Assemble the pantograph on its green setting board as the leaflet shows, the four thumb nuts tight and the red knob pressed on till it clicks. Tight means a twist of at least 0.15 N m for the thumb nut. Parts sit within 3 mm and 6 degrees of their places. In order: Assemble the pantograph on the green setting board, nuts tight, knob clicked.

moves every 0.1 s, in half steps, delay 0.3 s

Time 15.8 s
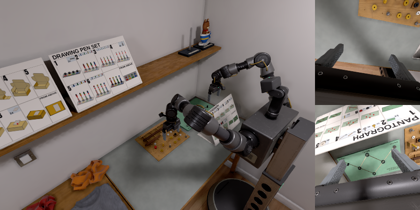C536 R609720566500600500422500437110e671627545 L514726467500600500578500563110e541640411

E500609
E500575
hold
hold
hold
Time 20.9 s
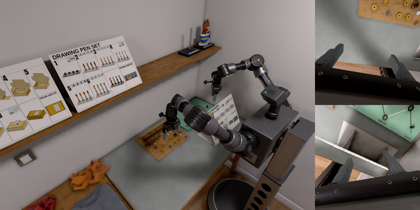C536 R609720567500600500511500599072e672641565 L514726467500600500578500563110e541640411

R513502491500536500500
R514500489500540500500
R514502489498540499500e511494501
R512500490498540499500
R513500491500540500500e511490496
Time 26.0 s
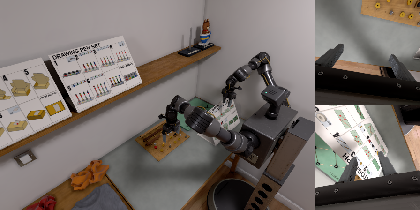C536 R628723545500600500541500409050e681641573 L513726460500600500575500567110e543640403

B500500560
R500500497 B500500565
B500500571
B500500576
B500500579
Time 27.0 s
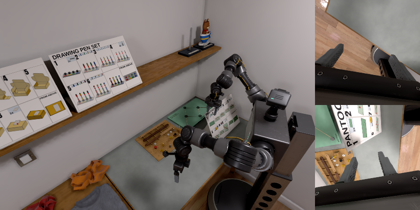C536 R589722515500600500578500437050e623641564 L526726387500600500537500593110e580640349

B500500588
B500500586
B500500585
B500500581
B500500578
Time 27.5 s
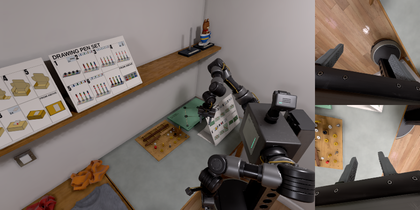C536 R573723487500600500593500464050e590641543 L553726345500600500506500600110e616640325

B500500573
B500500568
B500500562
B500500556
L498500502 B500500550
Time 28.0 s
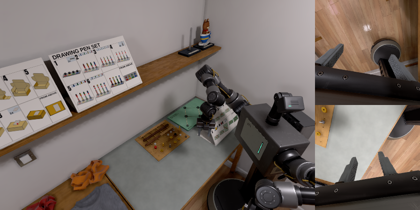C536 R567722458500600500600500491050e568641518 L587726316500600500478500598110e652640315

L498500502 B500500543
R500500502 B500500536
L498498502 B500500528
B500500519
R499500504 B500500511
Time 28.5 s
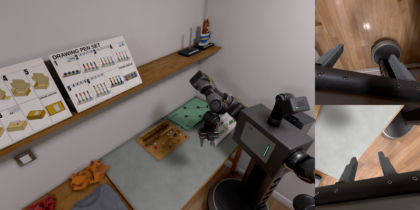C536 R568722439500600500600500510050e558641499 L613726303500600500461500592110e676640314

L497500503 B502500504
B510500500
B522500499
B536500500
B548500500
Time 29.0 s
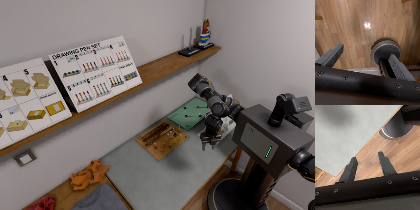C536 R568722434500600500599500515050e555641494 L620726301500600500456500590110e679640314

B557500499
B563500499
B566500500
B566500500
B563500500
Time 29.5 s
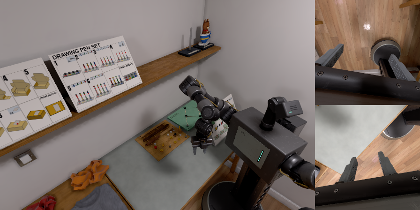C536 R548722424500600500599500515050e533641484 L599726291500600500456500590110e657640303

B557500500
B547500500
B536500499
B523500500
B510500499
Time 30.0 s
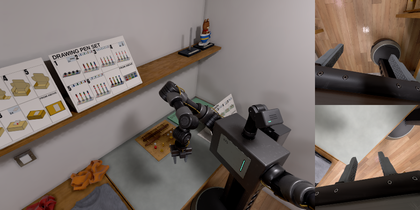C536 R519723410500600500599500515050e505641470 L570726277500600500456500590110e629640290

B502500494
B499500485
B499500474
L496500501 B499500464
R495502503 L494500501 B500500454
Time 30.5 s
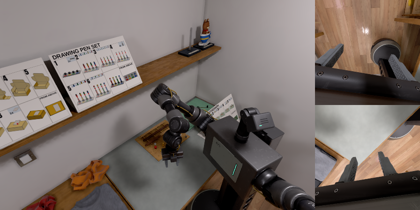C536 R512722408500600500599500514050e501641470 L562726274500600500457500590110e621640287

R499500504500502500500 B500500445
L499498504 B500500437
R502498502 L500498504 B500500430
B500500426
R498500502 B500500420
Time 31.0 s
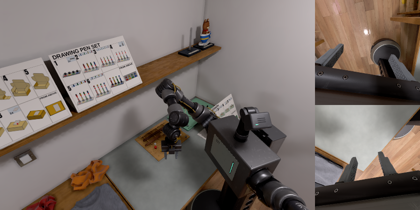C536 R511723424500600500600500498050e511641489 L539726284500600500472500596110e598640288

B500500417
B500500415
L500498502 B500500415
B500500415
B500500418
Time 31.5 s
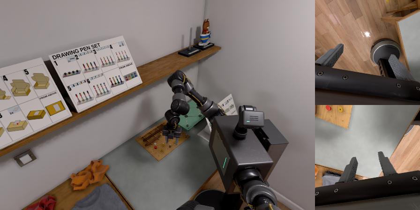C536 R515722453500600500595500470050e533641516 L504726311500600500499500600110e560640298

B500500421
L502500499 B500500428
B500500433
B500500441
B500500449
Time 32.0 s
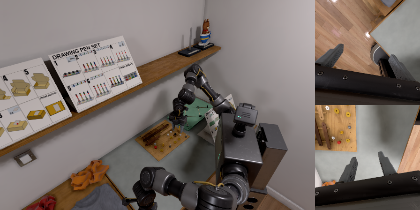C536 R528722481500600500583500444050e563641535 L476726348500600500528500596110e527639320

L500500497 B500500458
R500500497 B500500467
B500500478
L500500497 B500500488
R497500497 L502500496 B505500496
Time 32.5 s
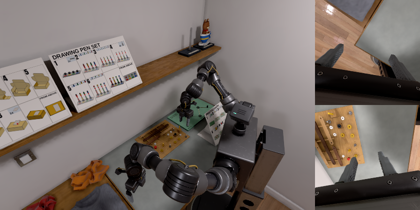C536 R541722496500600500570500429050e583641543 L464726376500600500546500589110e510640336

B518500500
B532500501
B538500501
B532500500
B517500500
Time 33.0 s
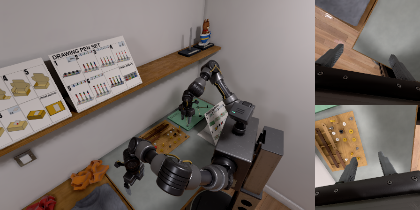C536 R540722500499600501568501427050e580641546 L460725381500600501549500587110e503640341

hold
hold
hold
hold
R488506508
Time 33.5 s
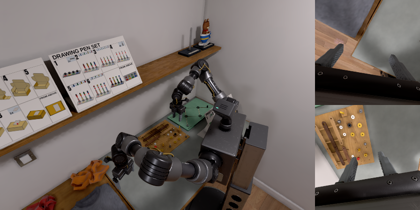C536 R528723506500600500568500427050e573641550 L449726388501600500549500587110e496640345

hold
hold
hold
hold
hold
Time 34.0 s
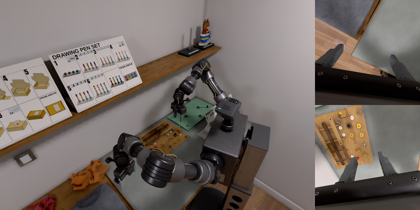C536 R529723506500600500568500427050e573641550 L449726388501600500549500587110e495640345

hold
E490500
E470501
E442503
E412504
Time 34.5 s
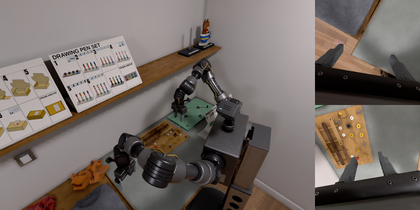C536 R529723506500600500568500427050e573641550 L450726387500600500549500587110e496640345

E385506
E361507
E343508
E330509
E323509
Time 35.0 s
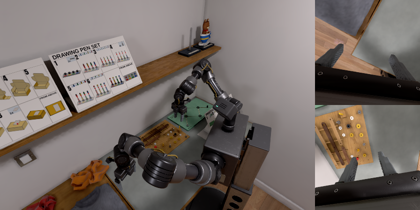C536 R529722506500600500568500427050e573641550 L450726387500600500549500587110e496640345

E324509
E332508
E346508
E365507
E391506
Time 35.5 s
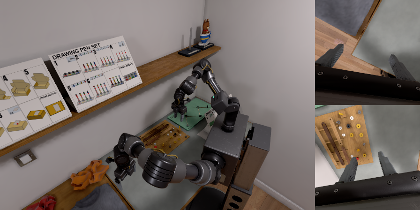C536 R529722506500600500568500427050e573641550 L450726387500600500549500587110e496640345

E420504
E452502
hold
hold
hold
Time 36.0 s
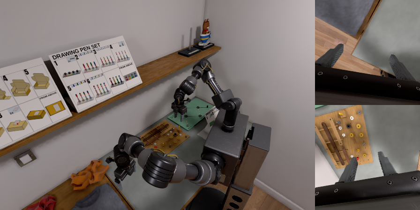C536 R530722506500600500568500427050e573641550 L450726387500600500549500587110e496640345

hold
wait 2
R500502496500500500503
R501506489498500499497
R499512479
R499520470500500500495
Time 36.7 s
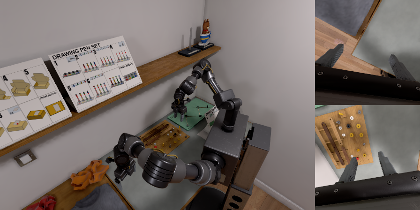C536 R530722505500600500568500427050e573641550 L450726387500600500549500587110e496640345

R498528459
R499534448500500500496
R497538438
R497540434500498500497
R495546437
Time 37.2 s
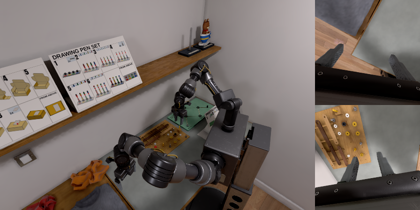C536 R529728497500600500568500427040e566643546 L450726387500600500549500587110e496640345

R495550444
R490554457e453528465
R487558471
R487564487
R485568499498500499503
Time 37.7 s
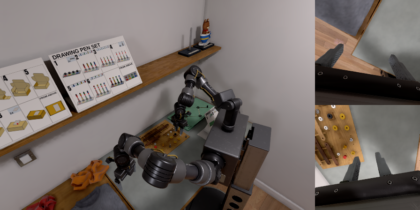C536 R528739483500600500569500427037e553649536 L450726387500600500549500587110e496640345

R482572513
R480572521499500502497
R479572528e480548513
R480568530500500500495
R480564535500500500500
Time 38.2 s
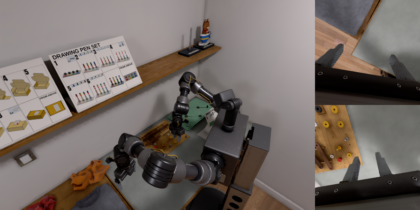C536 R524756483501600500569499427036e544661536 L450726387500600500549500587110e496640345

R479558538500500500496
R478552545
R479546547502500501497
R481542547
R481536542
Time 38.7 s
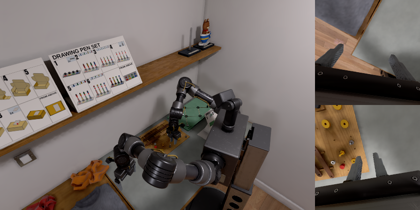C536 R518771492501600500569499427027e541672541 L450726387500600500549500587110e496640345

R485530535
R486522529499500502500
R492516521
R496508513500500500503
R500504504500500500500
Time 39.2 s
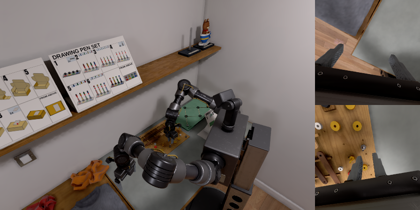C536 R514780502501600500569500427024e542679546 L450726387500600500549500587110e496640345

hold
R500500500500500500495
R500500500
hold
hold
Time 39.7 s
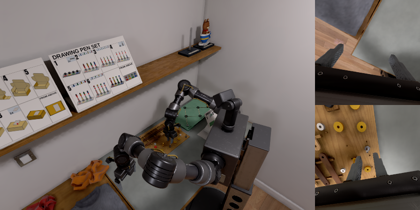C536 R514781503500600500569500427027e542680547 L450726387500600500549500587110e496640345

hold
R500504500
R500510500
R500520500500500500503
R502528501499500502497e493516496
R502536501
R502540501500500500497
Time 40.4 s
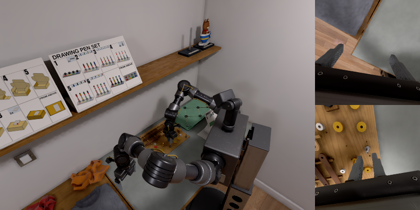C536 R514783503501600500569500427022e542682547 L450726387500600500549500587110e496640345

R502542501
R500534500
R500526500
R500516500
R502508501
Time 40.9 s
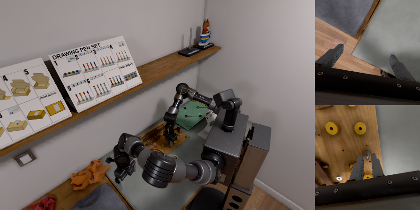C536 R514792503501600500569499427019e540688547 L450726387500600500549500587110e495639345

hold
hold
R502500501502500501481
hold
hold
hold
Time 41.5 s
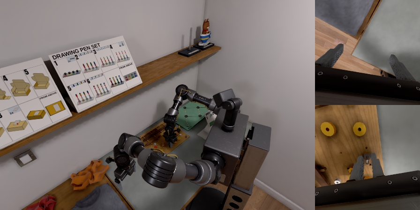C536 R514794503500600500569500427019e540690547 L450726387500600500549500587110e495639345

hold
hold
hold
hold
hold
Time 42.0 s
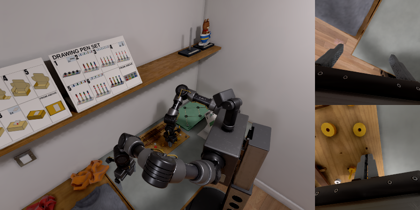C536 R514794504500600501569500427004e539690547 L450726387500600500549500587110e495639345

R500494500498500499500
R500490500
R498480499
R500472500
R503462508
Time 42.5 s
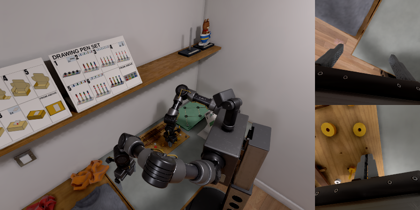C536 R514794504500600500569500427004e540689547 L450726387500600500549500587110e495639345

R505454516
R513448527
R519444538e539450533
R528446552
R532448565500502500500
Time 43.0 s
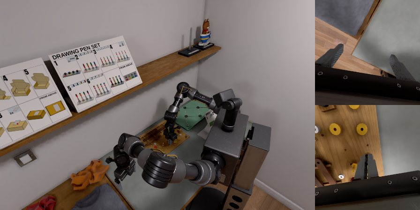C536 R514786505500600500569500427004e543682550 L450726387500600500549500587110e495639345

R539454575
R539462582e575468560
R543472588
R543480593
R547488599
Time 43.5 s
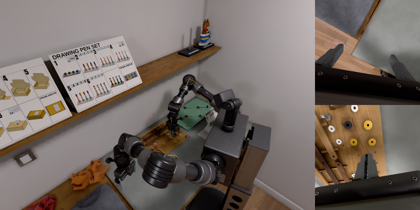C536 R522773520500600500568500427004e558673562 L450726387500600500549500587110e496640345

R548494602e588498553
R551498604500502500500
R552500602
R550502601e589530549
R548506597
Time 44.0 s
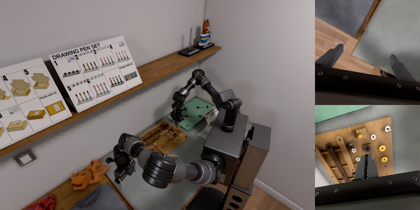C536 R533770543500600499568499427004e580672576 L450726387500600500549500587110e496640345

R546510597
R544516591
R539518587
R539522582
R539524580e544518511
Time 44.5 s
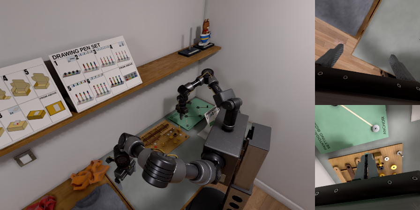C536 R545771567500600499568499426004e600678585 L450726387500600500549500587110e495639345

R538526577
R531524572e536528509
R529524563
R525520553
R520516541
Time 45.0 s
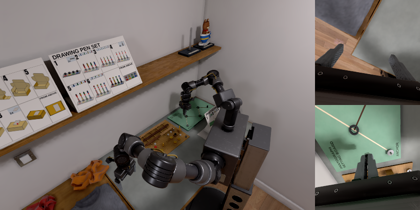C536 R554777587500600499568499426004e611684588 L450726387500600500549500587110e496640345

R513510529
R509508518
R504504509500502500500
hold
hold
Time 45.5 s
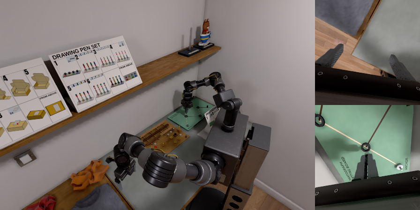C536 R559781598500600499568499426004e614688589 L450725387500600500549500587110e496640345

hold
hold
R500502500503500499500
R500506500
R500510500
R498512499
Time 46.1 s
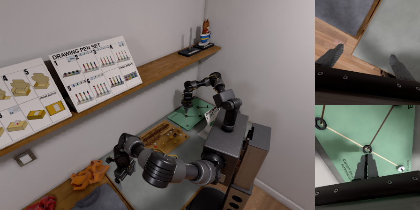C536 R559781599500600500567500426004e614688589 L450726387500600500549500587110e496640345

R498512499
R500512500
R500512500
R500512500
R500512500e503516504
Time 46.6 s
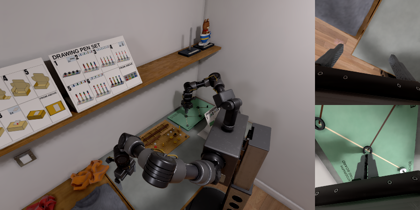C536 R559784599500600500567500426004e613689589 L450726387500600500549500587110e496640345

R500512500
R503512499
R501510498
R500508500
R500506500
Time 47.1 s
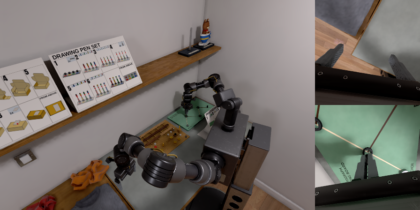C536 R559787599501600500567500426004e613692590 L450726387500600500549500587110e495639345

R500506500
R500506500
R500508500
R500508500
R500506500
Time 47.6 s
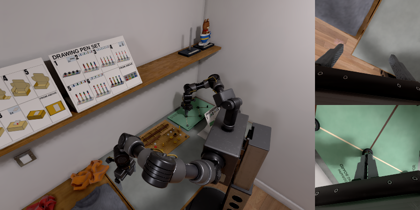C536 R559789599500600500567500426004e613693590 L450726387500600500549500587110e495639345

R500506500
R500506500
R500508500
hold
R500504500
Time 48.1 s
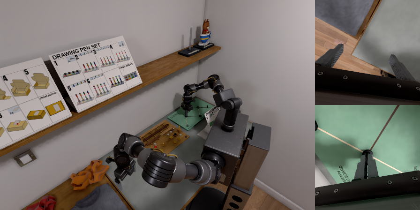C536 R559791599500600500567500426004e612694590 L450726387500600500549500587110e495639345

hold
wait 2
R500500500500500500515
R500500500500500500514
hold
hold
